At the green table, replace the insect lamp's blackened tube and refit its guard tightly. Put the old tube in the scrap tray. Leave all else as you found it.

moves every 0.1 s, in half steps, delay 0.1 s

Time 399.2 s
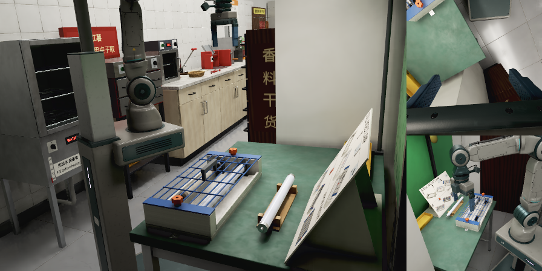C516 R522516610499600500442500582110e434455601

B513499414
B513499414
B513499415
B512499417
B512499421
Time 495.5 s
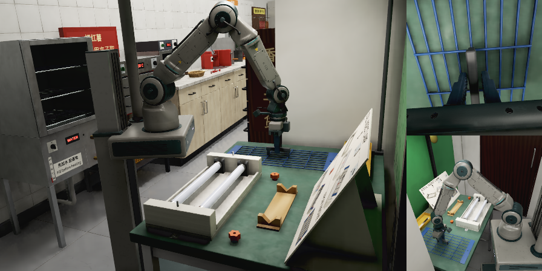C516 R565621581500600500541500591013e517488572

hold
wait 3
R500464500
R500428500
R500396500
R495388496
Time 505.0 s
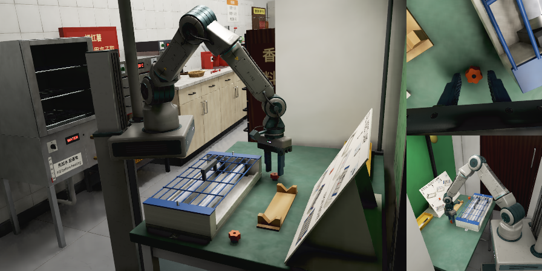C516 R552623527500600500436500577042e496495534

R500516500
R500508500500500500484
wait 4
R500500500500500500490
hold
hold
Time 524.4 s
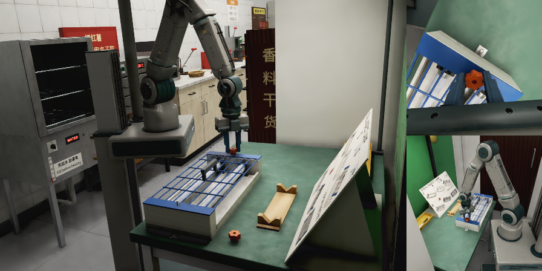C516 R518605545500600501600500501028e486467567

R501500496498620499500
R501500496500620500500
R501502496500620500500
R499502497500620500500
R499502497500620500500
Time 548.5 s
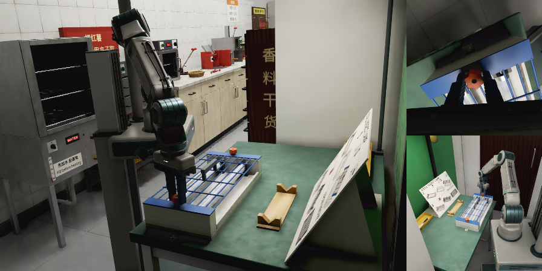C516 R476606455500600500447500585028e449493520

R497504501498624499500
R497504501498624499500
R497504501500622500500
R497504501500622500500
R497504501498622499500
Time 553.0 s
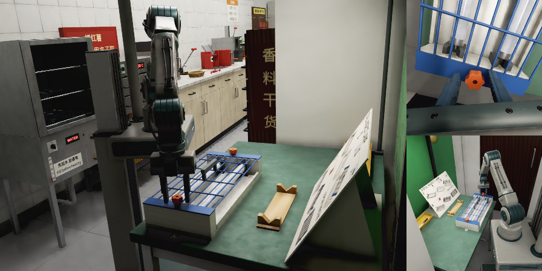C516 R475606455500600500599500515045e467491523

R500500500502378501500e452500490
R500500500500378500500
R500500500500378500500
R499500502499378502500
R500500500499378502500
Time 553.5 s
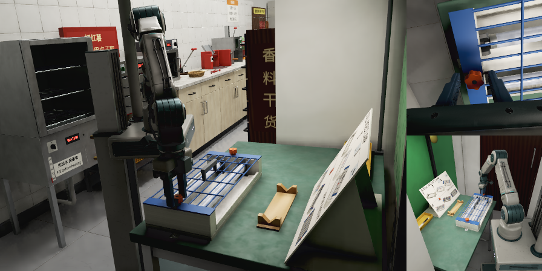C516 R475606455500600500530500595045e455491521

R500500500500378500500
R500500500502378501500
R500500500502378501500
R500502500500378500500
R500502500500378500500e454518491
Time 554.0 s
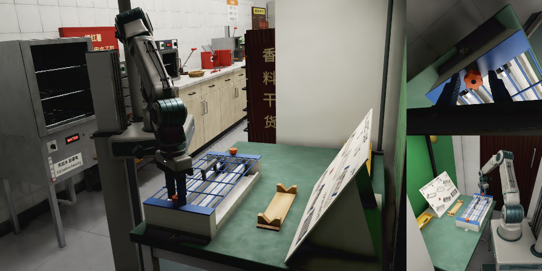C516 R475606455500600501427500569045e445494519

R499500502500378500500
R500500500502384501500
R500500500502410501500
R502500501500440500476
R500500500500468500500
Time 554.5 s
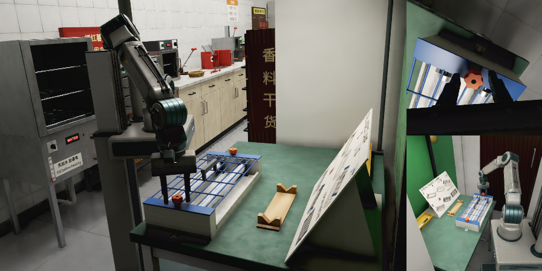C516 R475606455500600501402500480044e436498517

R500500500500494500500
R500500500500544500500
R500500500498592499500
R500500500498616499500
R500500500498622499490
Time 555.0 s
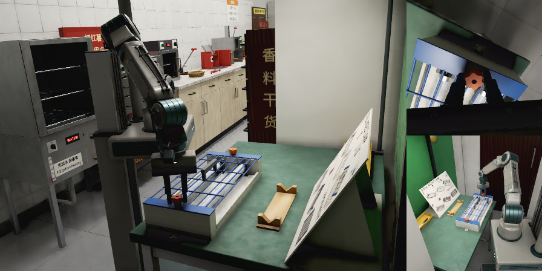C516 R475606455500600500401500514028e441496518

R497500501498622499500
R497500501498620499500
R497500501500620500500
R497500501500620500500e534490507
R497500501498622499500
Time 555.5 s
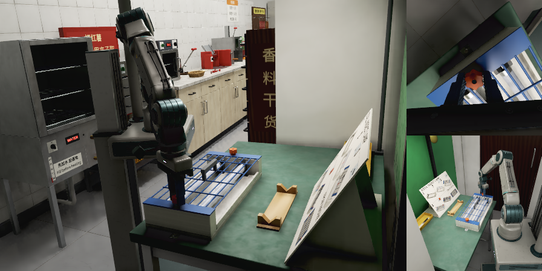C516 R476606455500600500467500594028e452493520

R497500501498622499500
R497500501500620500500
R497500503500620500500
R497500503500620500500
R499500504500620500500
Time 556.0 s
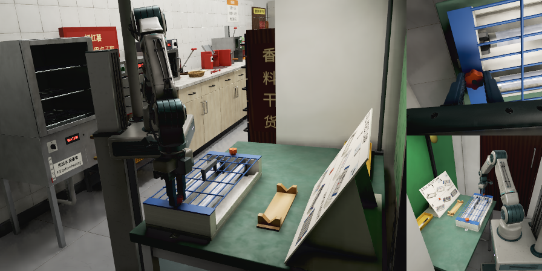C516 R475606454500600500569500572028e462491522

R499500504500622500500
R499500504500622500500
R499500504500620500500
R499500504501620498500
R499500504501620498500
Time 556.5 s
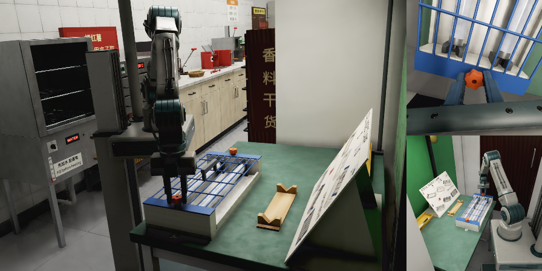C516 R475607454500600500596500471028e473492524

R499500504501620498500
R499500504500620500500
R499500504500622500500e533510509
R499500504501622498500
R501500503501620498500
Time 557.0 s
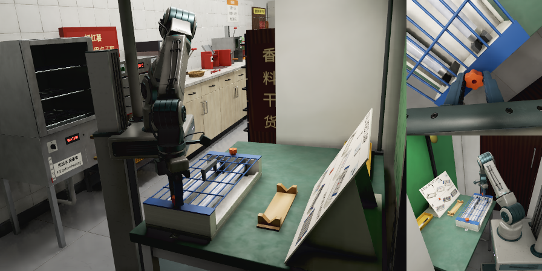C516 R475607455500600501517501401028e483495526

R501500503500620500500
R501500503500620500500
R499500502500620500500
R499500502500620500500
R499500502501620498500
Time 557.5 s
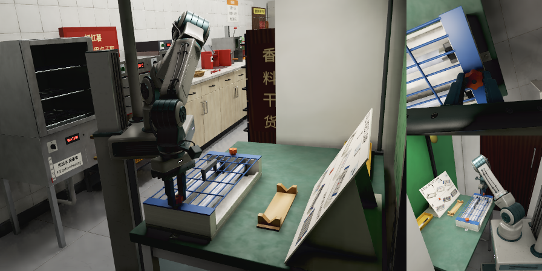C516 R475607455500600500420500440028e493500528

R499502502501612498500
R499502502501572498500
R499500502500528500500
hold
hold
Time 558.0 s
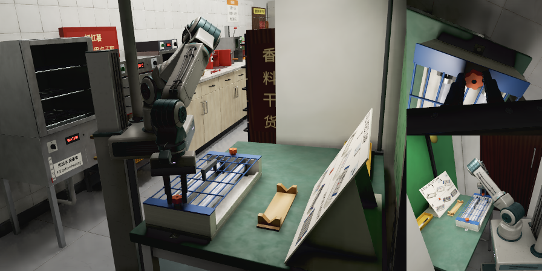C516 R475607455500600500400500501028e498503529

R499500502500482500516
R499500502500460500500
R499500502500424500500
R500498500500394500500
R500498500499380502500
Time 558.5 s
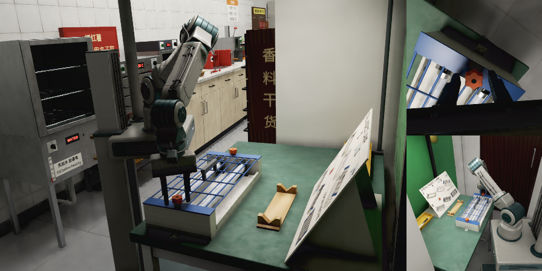C516 R475607455500600500407500462044e494500528

R500498500499378502500
R500500500500378500500
R501500498500378500500
R500500500500378500500
R500498500500378500500
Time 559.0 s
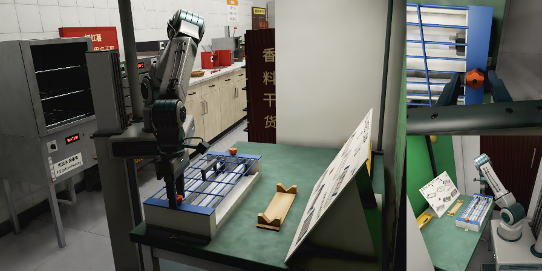C516 R475607455500600500493500400044e484495526

R498498499499378502500
R500500500499378502500
R502500501500376500500
R500500500502378501500
R498498499500378500500e452492490
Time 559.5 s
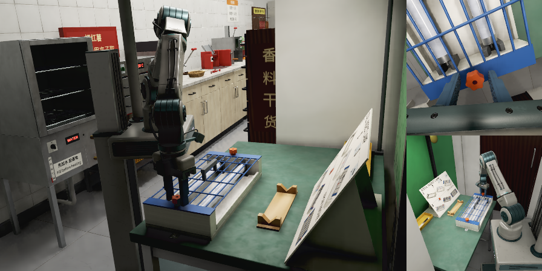C516 R475607455500600500587500450044e473492524

R500500500500378500500
R500500500500378500500
R500500500499378502500
R500500500499378502500
R499500502502378501500
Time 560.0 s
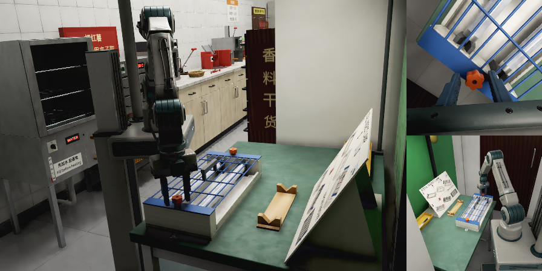C516 R475606455500600500583500556044e462491522

R499500502502378501500
R500500500500378500500
R500500500500378500500
R500500500500378500500e454508491
R500500500500378500500
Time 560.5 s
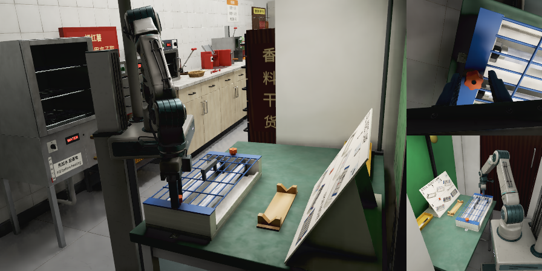C516 R475606455500600500486500599044e451493520

R499500502499378502500
R502500501499378502500
R502500501502378501500
R498500499502378501500
R498502499502382501500e456522492
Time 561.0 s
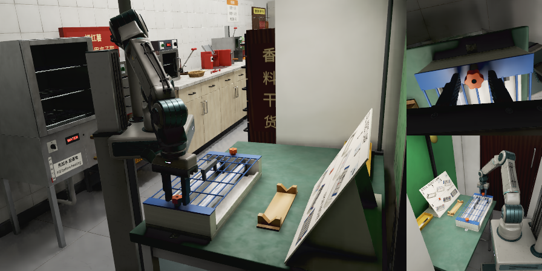C516 R475606455500600500405500531044e441496518

R500500500500408500500
R500500500500442500476
R502500501500470500500
R502500501500494500500
R500500500500544500500
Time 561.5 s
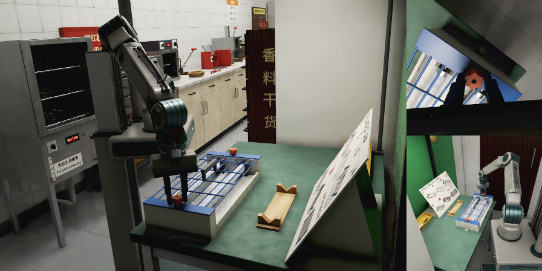C516 R475606455500600500404500472028e436499517

R500500500500592500500
R500500500498616499500
R498500499498620499490
R498500499498620499500
R498500499498622499500
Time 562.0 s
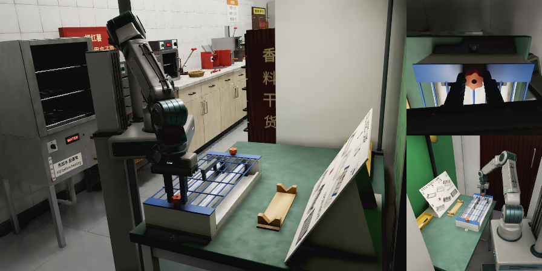C516 R476606455500600501416500554028e445495519

R497500501498622499500
R497500501498620499500
R497500501498620499500
R497500501498620499500
R497500501498622499500
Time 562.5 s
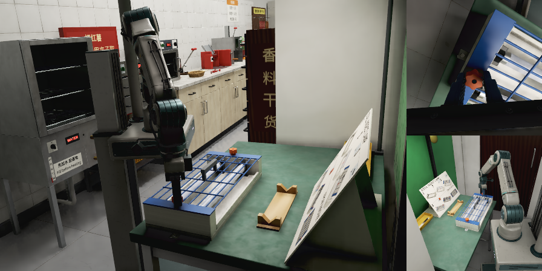C516 R476607455500600501511499599028e456492521

R497500501500622500500e536494507
R497500503500620500500
R497500503500620500500
R499500504500620500500
R499500504500620500500
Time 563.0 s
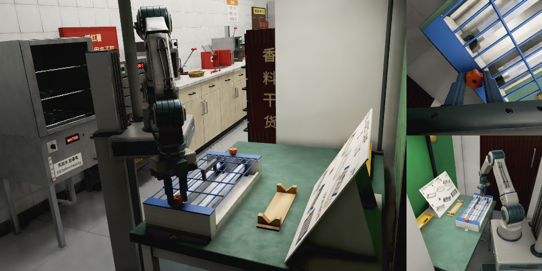C516 R475607454500600500593500535028e466491523

R499500504500620500500
R499500504501622498500
R499500504501622498500
R499500504501620498500
R499500504501620498500
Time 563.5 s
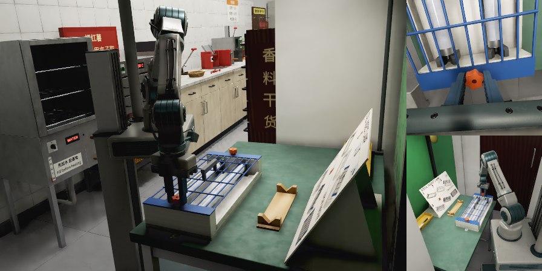C516 R475607454500600500574501433028e478493525

R499500502501620498500
R501500503501620498500
R501500503500620500500
R501500503500622500500e533514509
R501502503500622500500
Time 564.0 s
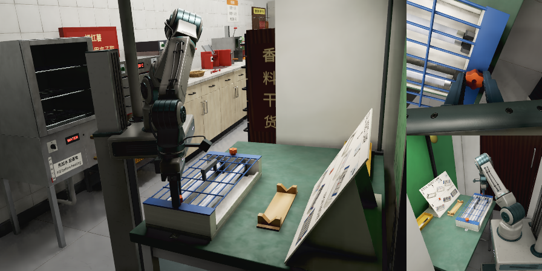C516 R475607455500600500474500403028e488497527

R499502502501620498500
R499502502501620498500
R499502502501620498500
R499502502501612498500
R500502500501572498500
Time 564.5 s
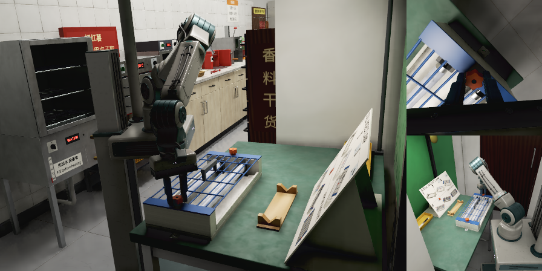C516 R475607455500600500405500469028e495501528

R500502500501528498500
hold
hold
R499500502500482500516
R499500502500460500500
